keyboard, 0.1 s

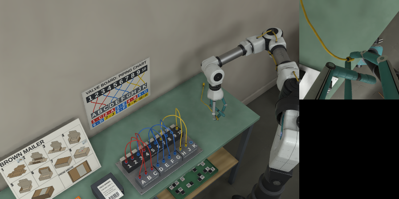R 337 1450 1183, 14 98 -14, 66 -20 -73, 38, tips 0 53 154, 10 3 200, -12 3 201. Base. Camera 1565, -1 74 67, 100 2 0

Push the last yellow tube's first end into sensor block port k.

> a17 r4 s12 i4 j3 x15
